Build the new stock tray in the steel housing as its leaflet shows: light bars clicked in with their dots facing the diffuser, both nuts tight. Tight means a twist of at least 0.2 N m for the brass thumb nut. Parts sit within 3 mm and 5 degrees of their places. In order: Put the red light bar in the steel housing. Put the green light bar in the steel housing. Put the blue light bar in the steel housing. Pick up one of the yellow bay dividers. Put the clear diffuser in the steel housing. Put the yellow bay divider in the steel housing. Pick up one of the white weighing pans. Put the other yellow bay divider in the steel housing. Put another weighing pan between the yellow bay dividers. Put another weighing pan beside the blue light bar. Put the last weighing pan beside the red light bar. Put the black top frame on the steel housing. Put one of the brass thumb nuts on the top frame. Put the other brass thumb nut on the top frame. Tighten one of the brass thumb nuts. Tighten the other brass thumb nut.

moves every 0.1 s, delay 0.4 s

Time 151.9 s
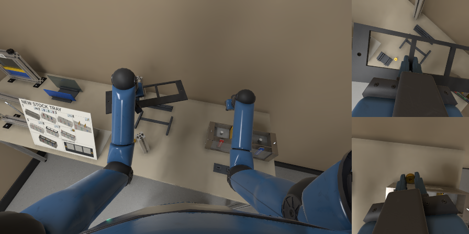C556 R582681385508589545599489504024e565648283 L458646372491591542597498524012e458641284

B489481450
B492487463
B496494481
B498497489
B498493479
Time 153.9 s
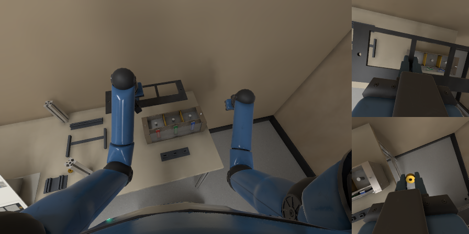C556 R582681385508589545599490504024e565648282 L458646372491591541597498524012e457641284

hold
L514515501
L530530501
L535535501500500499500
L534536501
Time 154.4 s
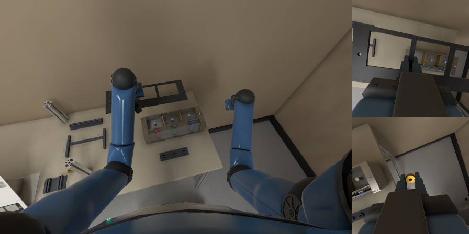C556 R582681385508589545599490504024e565648282 L458646372491591542597498524012e457641284

L532536501501500498500
L531536501
L531536501
L529536501500500499500
L522531500
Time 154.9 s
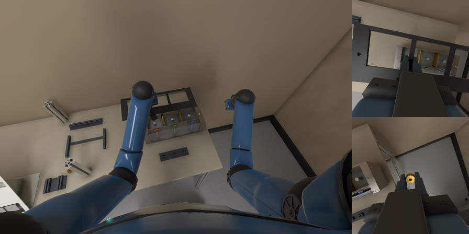C556 R581681385507589545599490504024e564648282 L476668374491590542597498526012e461644278

L513523499501500498500
L505513499
L501506499500500499500
hold
hold
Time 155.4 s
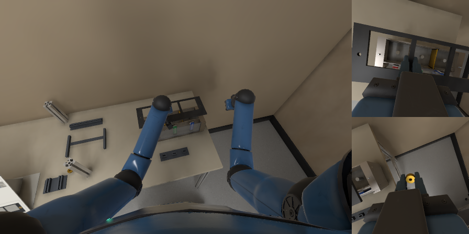C556 R581681385507589545599490504024e564648282 L487685374492590542596497526012e465645275

hold
hold
hold
hold
hold
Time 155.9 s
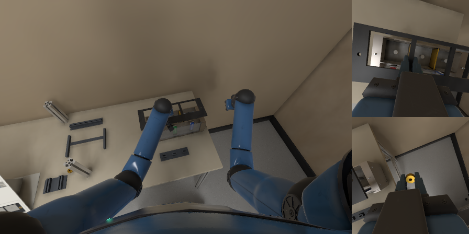C556 R582681385507589545599490504024e564648282 L487686374492591542596497526012e465645276

hold
hold
L501498499
L502498499
hold
hold
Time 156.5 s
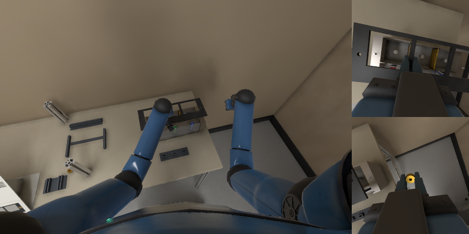C556 R581681385507589545599490504024e564648282 L487686374492591542596497526012e465645276

hold
L501510499
L501522499
L501525498
L501521499
L501514499
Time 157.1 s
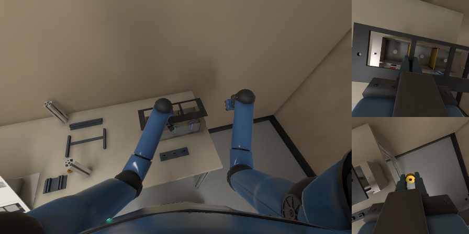C556 R581681385507589545599490504024e564648282 L488687375492590542596497526012e465645275

L501508499
L500506499
L500506499
L500503499
hold
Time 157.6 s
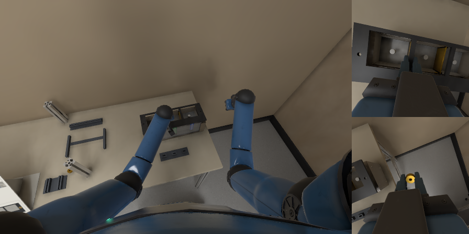C556 R581681385507589545599490504024e564648282 L488699374492590542596497526012e465645275

hold
L500503499
L500507499
L500505499
hold
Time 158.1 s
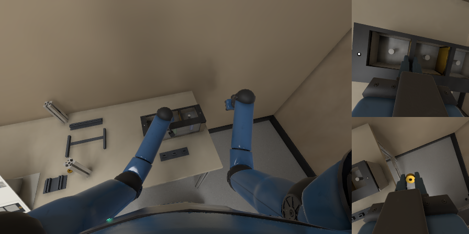C556 R581681385507589545599490504024e564648282 L488701374492591542596497526012e465645275

L500500499500500499500
hold
L500501499500500500516
hold
hold
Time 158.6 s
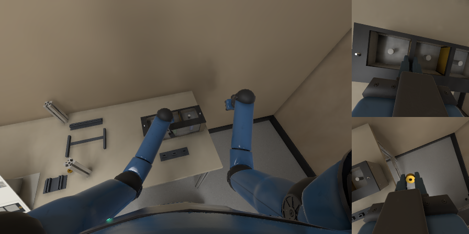C556 R581681385507589545599490504024e564648282 L488703374492591542596496526012e465645275

hold
hold
hold
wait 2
L501485494
L500472487500500499520
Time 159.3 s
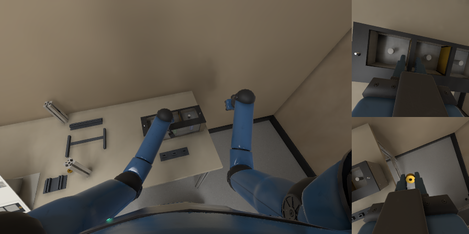C556 R581681385507589545599490504024e564648283 L488704374492591542596496526028e465645275

L489474484500496498500
L475482484499490497500
L462491486498486495500
L454497487497484493500
L451500487497483493500
L451500487497483494500
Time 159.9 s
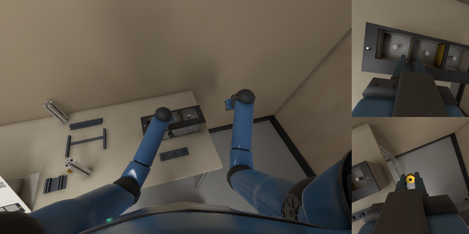C556 R581681385507589545599490504024e564648283 L483693368492591541594494533039e462648269

L451499487498483494500
L452499487498483494500
L452499487497483494500
L452500487497483494500
L452500488497483494500
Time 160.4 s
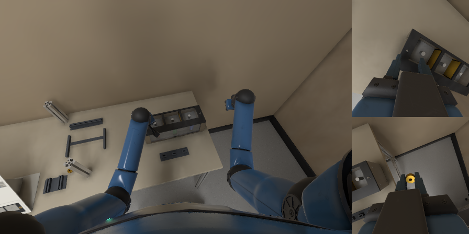C556 R582681385507589545599490504024e564648282 L457692360492594534577484561048e454651262

L452499488498483494500
L452499487498483494500
L452499487497483495500
L452499487497483496500
L452499487497483497500
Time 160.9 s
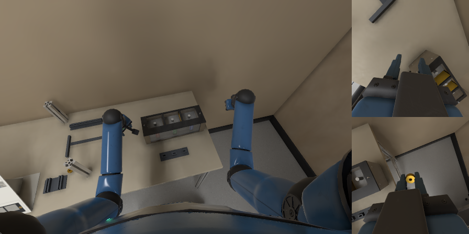C556 R581681385507589545599490504024e564648283 L432692354494596527554480582048e447651260

L451499487497482497500
L451499487497482497500
L452500487497483497500
L452499487496482497500
L452499487496482497500
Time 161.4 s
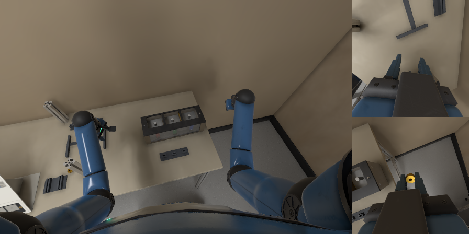C556 R581681385507589545599490504024e564648283 L403692346495598520518481596048e439650263

L452499487497483497500
L454499486497483497500
L457501485497482497500
L464505480497482497500
L473510475497482498500
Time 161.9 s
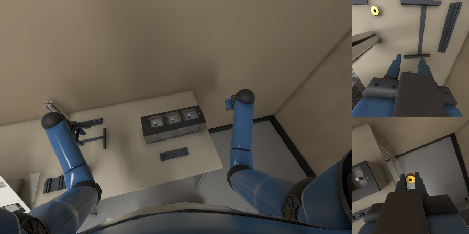C556 R581681385507589545599490504024e564648283 L378692339496599513487487598048e427645269

L484515470497482499500
L493520465497483499500
L500524461496483499500
L504526462496483499500
L504526472498488499500
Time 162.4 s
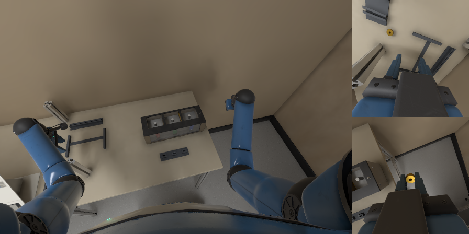C556 R582681385507589545599490504024e564648282 L359695328499600506453494588048e418642269

L502524484499493500500
L501516493
L501508498
hold
hold
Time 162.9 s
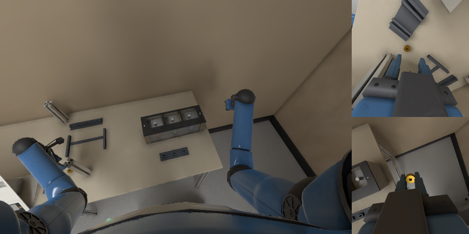C556 R581681385507589545599490504024e564648283 L359709310500600501430500572048e422646261

hold
hold
hold
hold
hold
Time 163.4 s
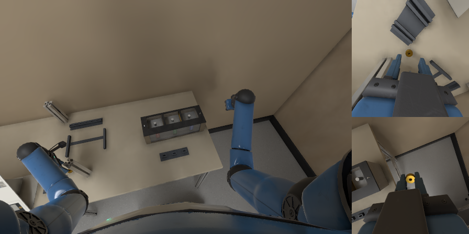C556 R581681385507589545599490504024e564648283 L359712309500600500429500571048e423646260

L499500501
hold
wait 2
L503515499
L505528499499500499500
L504525500
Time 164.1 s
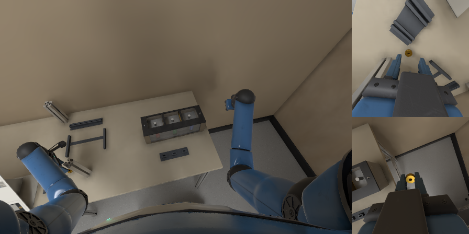C556 R581681385507589545599490504024e564648283 L359712309500600500429500571048e422646261

L501517501
L500515500
L500513499
L500508499
L500502500
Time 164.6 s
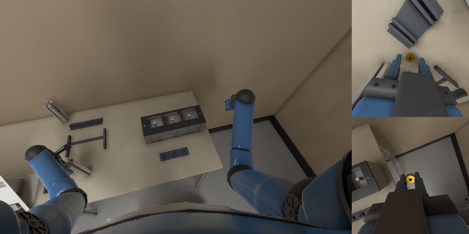C556 R581681385507589545599490504024e564648282 L361723309501600499429501571048e421646262

hold
L500499500500500500460
L500500500500500500460
L500500500500500500460
hold
L500499500500500500466
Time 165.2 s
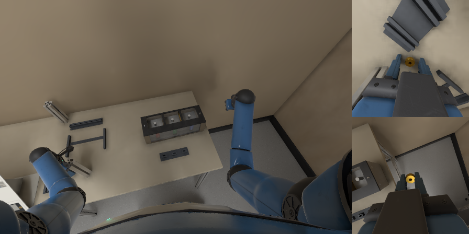C556 R581681385507589545599490504024e564648283 L360727309501600499429501571048e420645262

hold
hold
hold
L500500499
hold
hold
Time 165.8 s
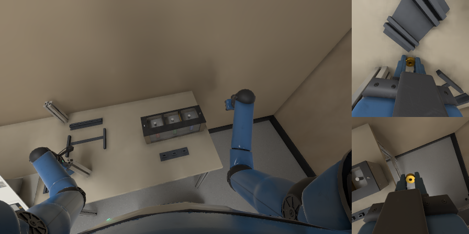C556 R581681385507589545599490504024e564648283 L360727309501600499429501571025e420645262

hold
R482502501494497500500 L500490500
R463504503488495501500 L500480501
R457504504485494501500 L499475504500503500500
R457504504485494501500 L498472508500507500500
R457504504486494501500 L497468513500512500500
R457504503486494501500 L497466517500516500500
R459504503485494502500 L501467519500518500500
R462505502486494502500 L506471519500518500500
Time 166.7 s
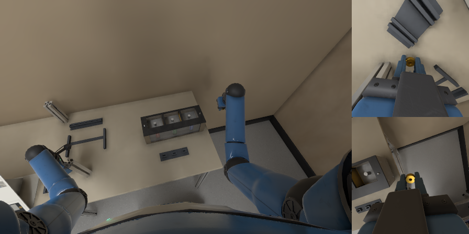C556 R564683387504597526599492514024e560643293 L360716311500600500433500574025e422646262

R473510501491496501500 L513477518500518500500
R486513501496498500500 L521483517500518499500
R495510500 L529488516500518499500
R500505499500500501500 L534492516500518500500
R501502499 L537494516500518500500
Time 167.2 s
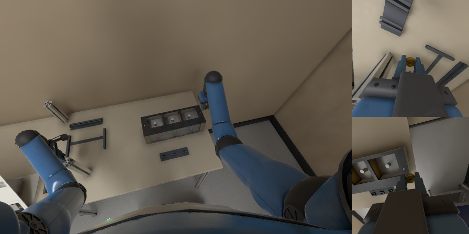C556 R544686388501600502597499525024e552633308 L361701320500600500458500591025e421644266

L538495516500518499500
L537495517500518499500
L537496516500518500500
L537496516500518500500
L537495516500518499500
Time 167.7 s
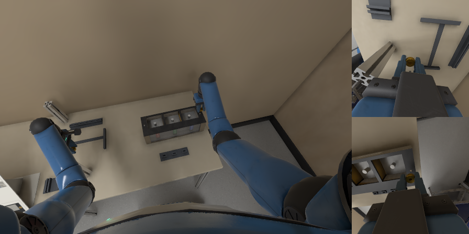C556 R541690388500600500597500526024e551632309 L381695331500600500496500600025e429646268

L537495516500518499500
L537495516500517500500
L538495516500517500500
L538495516501518499500
L537495516501518499500
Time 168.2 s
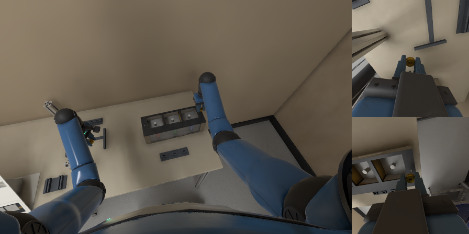C556 R541690388500600500597500526024e551632309 L402693340500600499531501595025e436647269

L537495516500518500500
L537495516500518500500
L537495517500518499500
L537495516500518499500
L537495516500518500500
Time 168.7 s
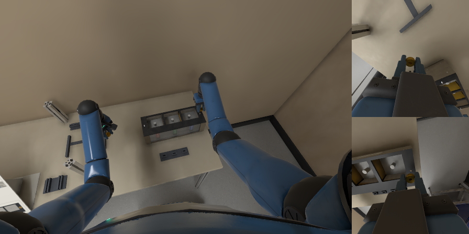C556 R542690388500600500597500526024e551632309 L423690349500600500562500579025e442647273

L538495516500518500500
L537494516501518500500
L537495516501518499500
L535497516500517499500
L527504512500513500500
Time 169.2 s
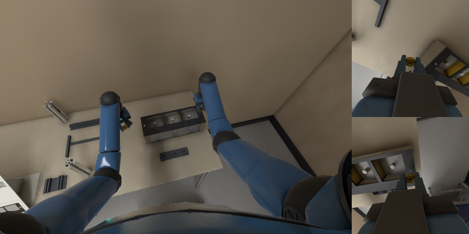C556 R541690388500600500597500526024e551632309 L444688359500600499585501552025e449644281

L517510507500508500500
L508509503500504500500
L502505501
hold
hold
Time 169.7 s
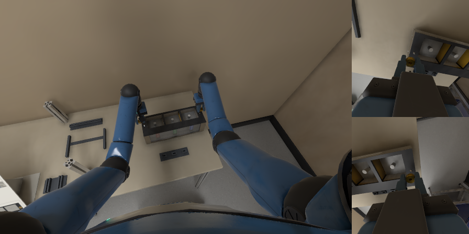C556 R541690388500600500597500526024e551632309 L459688366500600499596500528025e454640287

L500500499
hold
hold
hold
hold
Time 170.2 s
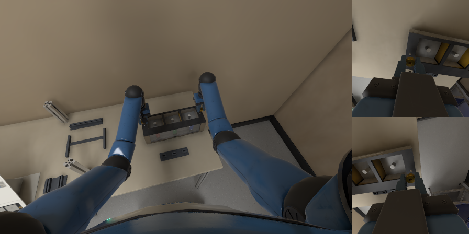C556 R542690388500600500597500526024e551632309 L460691366500600500597500526025e455640287

hold
hold
R501499500 L500499499
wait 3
R500507499 L500507499
R501514499 L499515499501500500500
R501514499 L499514499
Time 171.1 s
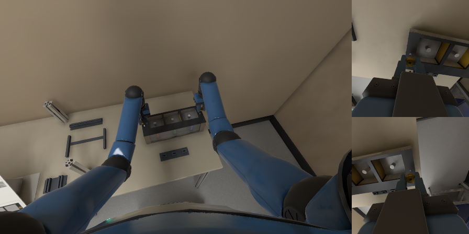C556 R542690388500600500597500526024e551632309 L460691366500600499597500526025e455640287

R501509500 L500510500
R500507500 L500508500
R500506500 L500506500
R500503499 L500503499
hold
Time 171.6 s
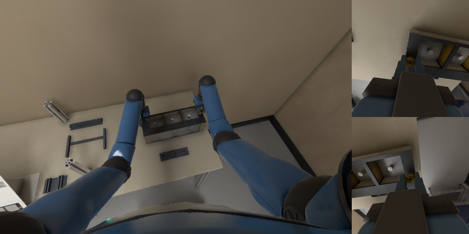C556 R542696388500600500597500526024e552632309 L460697366500600500597500526025e455640286

hold
R501499499500521500500 L500501499500523500500
R501499499500542500500 L500501499500546500500
R501499499500549500500 L500501499500552500500
R501499499500550500500 L500501499500553500500
